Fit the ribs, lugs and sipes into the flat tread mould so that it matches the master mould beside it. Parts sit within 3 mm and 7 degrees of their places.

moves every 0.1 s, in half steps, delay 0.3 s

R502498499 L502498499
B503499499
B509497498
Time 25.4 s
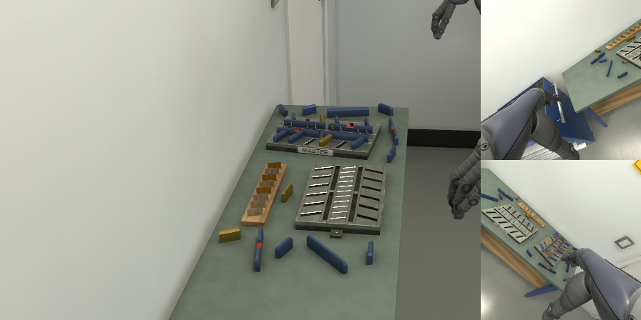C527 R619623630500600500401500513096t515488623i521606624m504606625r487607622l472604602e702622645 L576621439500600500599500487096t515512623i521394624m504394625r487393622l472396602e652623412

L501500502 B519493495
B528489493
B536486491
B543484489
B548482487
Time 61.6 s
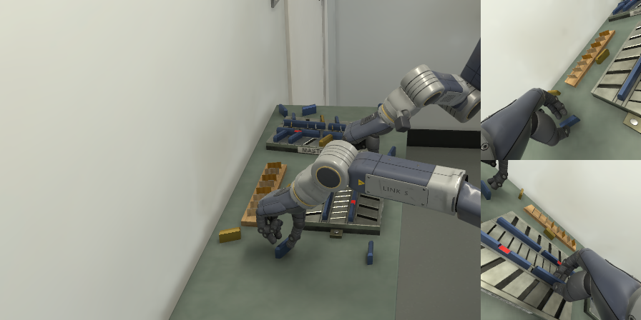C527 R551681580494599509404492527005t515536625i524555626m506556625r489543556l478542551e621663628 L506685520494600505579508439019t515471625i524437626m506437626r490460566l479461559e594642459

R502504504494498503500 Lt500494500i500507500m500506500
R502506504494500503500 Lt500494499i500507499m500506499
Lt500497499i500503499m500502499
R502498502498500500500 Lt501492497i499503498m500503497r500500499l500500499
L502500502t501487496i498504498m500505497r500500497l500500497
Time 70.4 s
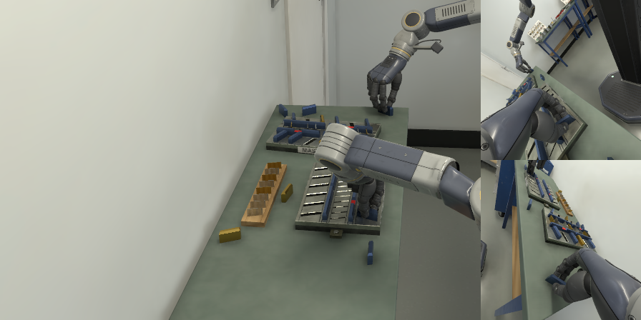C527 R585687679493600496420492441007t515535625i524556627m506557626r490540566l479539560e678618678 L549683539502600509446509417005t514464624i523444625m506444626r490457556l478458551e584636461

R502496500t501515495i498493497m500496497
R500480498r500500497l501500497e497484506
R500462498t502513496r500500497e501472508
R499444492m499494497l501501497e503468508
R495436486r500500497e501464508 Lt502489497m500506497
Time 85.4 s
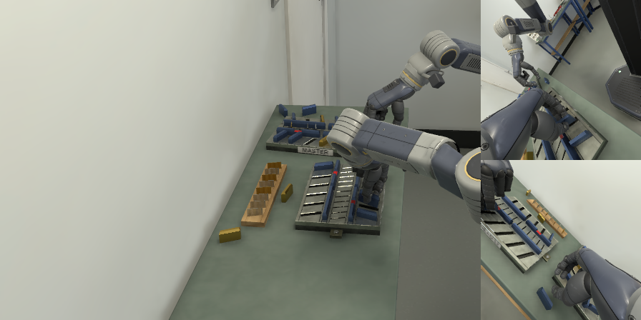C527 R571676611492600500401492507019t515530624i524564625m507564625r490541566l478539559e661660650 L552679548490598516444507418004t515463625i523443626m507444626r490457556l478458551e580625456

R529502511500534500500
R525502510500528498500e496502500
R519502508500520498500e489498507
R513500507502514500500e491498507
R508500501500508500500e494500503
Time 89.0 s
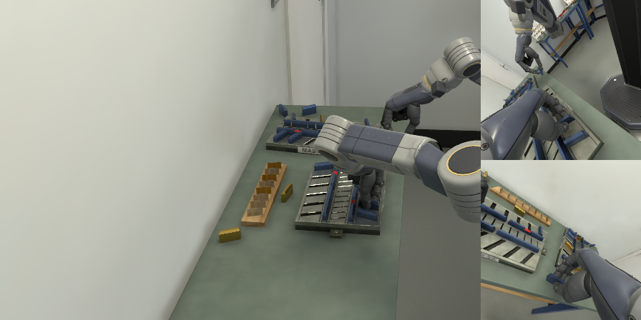C527 R578674603493600503411492544005t515536624i524556625m506557625r490542557l478542551e654668634 L552683549502600509447509416004t515463625i523444626m507444626r490457556l478458551e575625461

R493498491502474500500 Lt501497499i500502499m500502499
R489496489502468500500 Lt500501500i500499500m500499500
R487496487504464500500 Lt500503500i500498500m500498500
R487498487504462500500e501496510 L502504500t500504500i499497500m500497500
R487498487502462500500 Lt500505500i500496499m500496499
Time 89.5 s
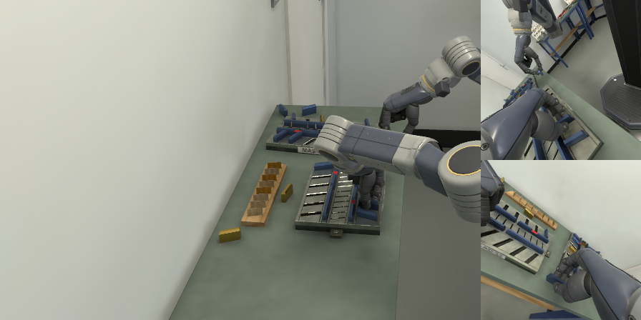C527 R576674601493600504404492527005t515536624i524556625m506557625r490543556l478542551e654667636 L552683549502600509447509416006t515464625i524443626m507442626r490457556l478458551e575625461

R489496487502464500500 L502500500t500507500m500496499r500502504l500501504
R489496487504464502500 L502482500m500498500r500501503l500501503e494486499
R487498487504464502500 L498462498t500508501i500498501m500498500r500502507l501502506
R489498487502462502500 L479454494500492500500t500502501r500501504l501500503
R489496487502462502500 L457458490500484502500i500499500r500500504l500500503
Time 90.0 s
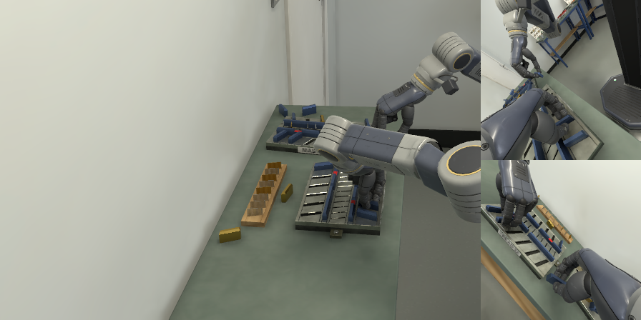C527 R572673597492600505401492492005t515536624i524556625m506557625r490543556l478542551e653666639 L552682549502600509447509416016t515469624i524438625m507437626r490458559l478459553e575624461

R489496489502464502500 L430476483502478504500t500498500r500500502l500500502e496486498
R489496487502464502500e480490520 L413494479503472506500r500500502e496494502
R487498487502464502500 L405502477503468506500r500500502e494500505
R487498487502464502500 L405504476501468506500r500500502l501500501e491500509
R489496487502464504500 L405504476501468508500r500501501e487498513
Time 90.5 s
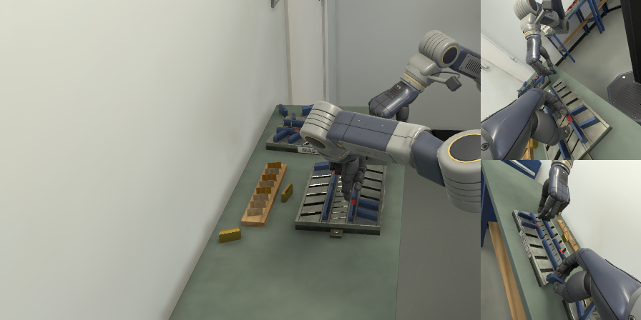C527 R568673594489599505410492457005t515536624i524556625m506557625r490543556l478542551e649663645 L537674545498599510461509408019t515471625i524436625m507436626r490459564l478460558e574620460

R489496489502462504500 L405504477501468508500r500501501e486498516
R489498489502462502500 L405504477501468506500l500501501e480498520
R489500489500464502500 L405504478501470506500e478498524
R491508489500470504500 L405502478499470508500e477496529
R493520493500476504500 L407502479499468508500e475496531
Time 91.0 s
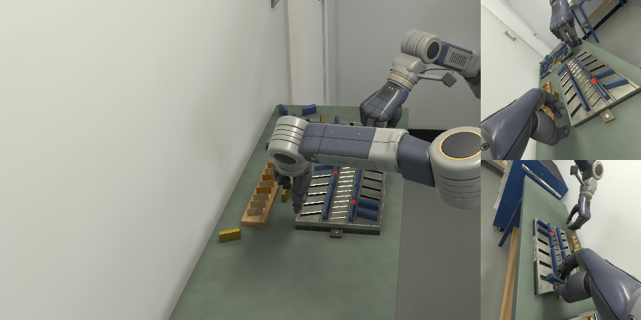C527 R564672590486599503431492428005t515536624i524556625m506557625r490543556l478542551e640658654 L510676538490599509490508401019t515470625i524436625m507436626r490460566l479461559e570620463

R498530496500486502500 L416502480499470506500e475496533
R502532500 L428502483499476506500e477496532
R504520500 L446500487499482506500e481496528
R502506500500500500500 L465500492498488504500e488496521
L483500496
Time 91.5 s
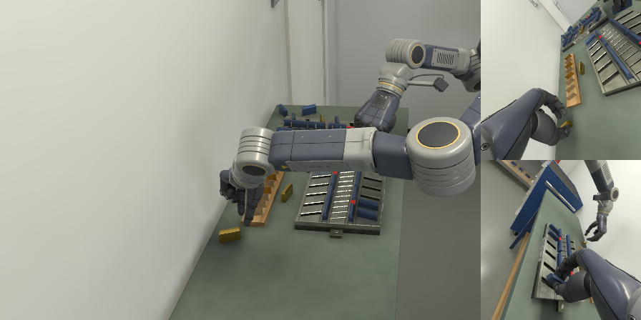C527 R562678588484599501445491417005t515536624i524556625m506557625r490543556l478542551e639657655 L485677532483598505516508402019t515470625i524436625m507436626r490460566l479461560e564618471

L498498500500498502500
hold
hold
hold
R504500500500502502500 L501512510
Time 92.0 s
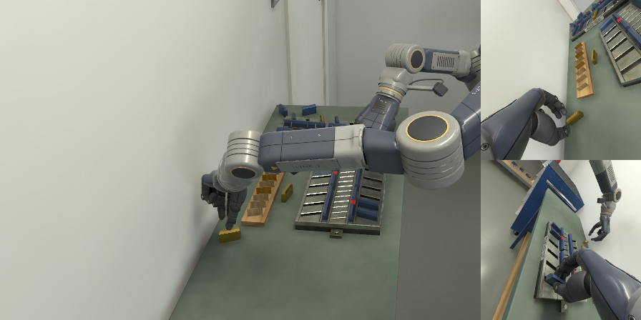C527 R562679588484599501445492417005t515536624i524556625m506557625r490543556l478542551e640656655 L480677531481598504522508403019t515470625i524436625m507436626r490460566l479461560e562618474

R502504500 L498524518
R500508498502502502500 L500530518
R500510498 L503530514
R504506498 L507526507
R506502499498500498500 L506520503t500495500i500504500m499505500
